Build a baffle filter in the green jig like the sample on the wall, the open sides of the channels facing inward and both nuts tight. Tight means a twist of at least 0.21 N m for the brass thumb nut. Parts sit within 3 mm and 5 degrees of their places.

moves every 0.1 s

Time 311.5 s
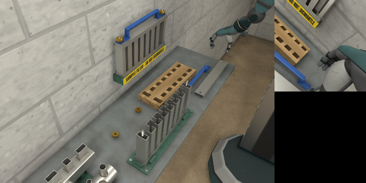C542 R614664518500600501419500558061t515509624i521584626m504584625e663528486

R513546506502500499500
R513548506502500499500
R511545505501500499500
R509539504501500499500
R506531502
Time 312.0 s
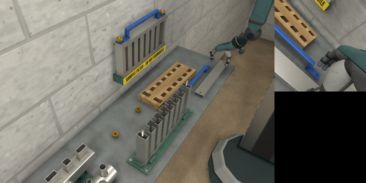C542 R619687521503600503419500559061t515509624i521584626m504584625e649546500

R502523501
R501513500
hold
hold
R500499500
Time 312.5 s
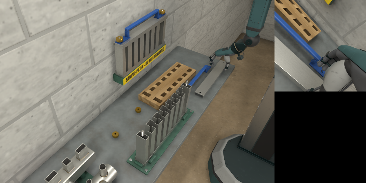C542 R620693521503600504419500559061t515509624i521584626m504584625e646553503

R500501500
R500507501
R500513501500500500500
R500517501
R500519501
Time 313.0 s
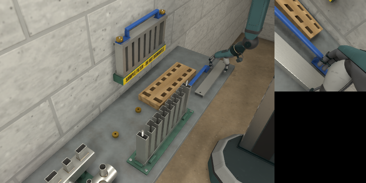C542 R620698521503600504419500559061t515509624i521584626m504584625e644557505

R500519501
R500516500
R500510500
hold
hold
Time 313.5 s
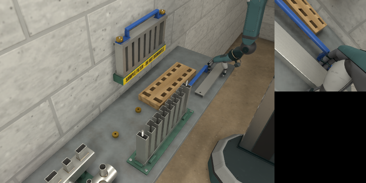C542 R620705521503600504419500559061t515509624i521584626m504584625e641564507

hold
Rt500513500i500489500m500488500
hold
Rt500512500i500493500m500496500
Rt500506499i500496499m501499499
Rt501521496i499486497m501493498
Rt503534490i499476494m501487496
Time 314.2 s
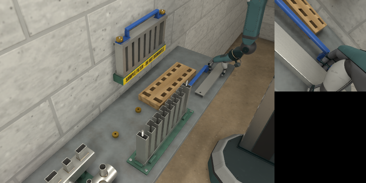C542 R620705521503600504419500559046t515517624i521578625m504578625e641564507

Rt503538487i499474493m500485496
Rt504539487i499472493m500484496
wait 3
R506500505501500499500
R512500509502500499500
R516500511503500498500
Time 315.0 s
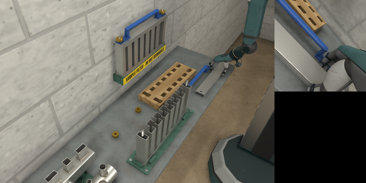C542 R623705523504600506419500559044t516518625i520577625m504577625e643564509

R516500512503500498500
R516500511503501498500
R516500510503501498500
R511500507t501539486
hold
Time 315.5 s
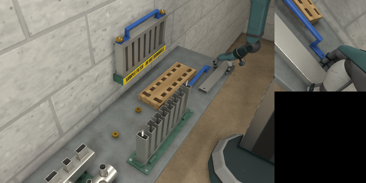C542 R629705528507599510419500559044t517518624i520577625m504577625e646564513

hold
hold
Rt500521495i500486497m500492498
Rt501500500i500500501m500499500
Rt500498500i500502500m500502500
Rt500497500i500504500m500504500
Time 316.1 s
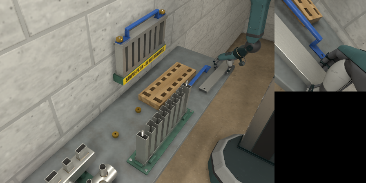C542 R629704528507599510419500559049t517515625i520579626m503579626e647564513

Rt499490499i500510499m500510499
Rt498490500i500510500
Rt499495500i501507500m501503500
Rt499500500i501498500
hold
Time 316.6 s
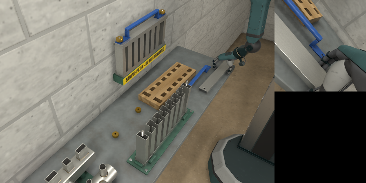C542 R629705528507599510419500559064t516507624i521587625m504586625e647564513

Rm500499500
Rt500501500
Ri500499500
hold
R500495500
R500486500
R503479497
R509476493
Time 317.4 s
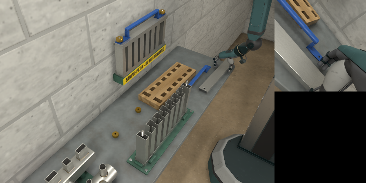C542 R630700528507599510419500559062t516508624i521585625m504585625e648559511

R509478491
R505482489500501502500
R495486487500500504500
R484489485499500506500
R476490482499499507500
